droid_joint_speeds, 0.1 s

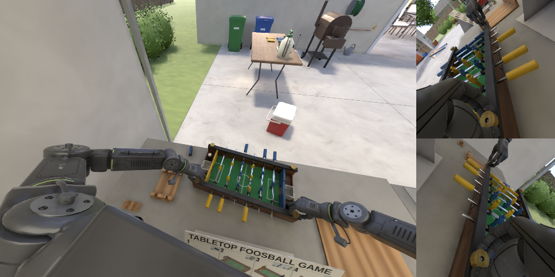R joints 77 64 -125 99 129 -20 -79, 401 -260 100, 0 0 -100, 30 95 0, 18, tips 12 22 104, 21 54 105, 5 52 105, -9 34 48, -18 34 43. L joints 37 63 -77 109 72 -31 -27, 384 189 101, 0 0 -100, -41 91 0, 17, tips 13 -25 104, 21 -54 105, 5 -56 105, -8 -36 47, -18 -35 43. Torso joints 860. Base. Camera 126 28 748, 62 24 -75, 36 -93 0

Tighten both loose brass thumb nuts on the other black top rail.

[-0.06, -0.01, 0.10, -0.06, 0.03, -0.16, -0.18, 0.95, -0.010, -0.052, 0.011, 0.005, 0.039, 0.010, 0.000, 0.010, 0.001, 0.002, -0.010, 0.001, -0.002, -0.016, 0.008, 0.00, 0.00, 0.00, 0.00, 0.00, 0.00, 0.00, 0.97, 0.000, 0.000, 0.000, 0.000, 0.000, 0.000, 0.000, 0.000, 0.000, 0.000, 0.000, 0.000, 0.000, 0.000, 0.000, 0.000, 0.000, 0.000, 0.00]
